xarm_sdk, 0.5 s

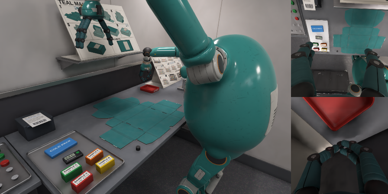R 641 -237 60, 23 -16 -96, 54 84 -1, 2, tips 0 -9 144, 12 12 146, -12 8 146. L 395 378 398, 1 0 -100, 0 -100 0, 126, tips 0 75 145, 12 -74 147, -12 -74 147. Base. Camera -205 815 461, 58 -72 -38, -78 -62 0
right.set_servo_cartesian([640.9, -237.1, 59.6, -179.2, 16.5, 147.7])
right.set_gripper_position(16)
right.move_thumb(0.0, -9.5, 143.7)
right.move_index(11.5, 12.5, 146.0)
right.move_middle(-11.5, 7.6, 145.8)
left.set_servo_cartesian([395.5, 378.2, 397.8, -179.7, -0.3, 0.0])
left.set_gripper_position(850)
left.move_thumb(0.0, 75.1, 145.4)
left.move_index(11.5, -74.1, 146.5)
left.move_middle(-11.5, -74.1, 146.5)
base.move(0.0, 0.0, 0.0)

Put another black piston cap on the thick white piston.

right.set_servo_cartesian([603.2, -212.8, 90.2, -179.1, 16.2, 147.7])
right.set_gripper_position(0)
right.move_thumb(0.0, 2.1, 138.5)
right.move_index(11.5, -1.1, 140.0)
right.move_middle(-11.5, -1.4, 141.6)
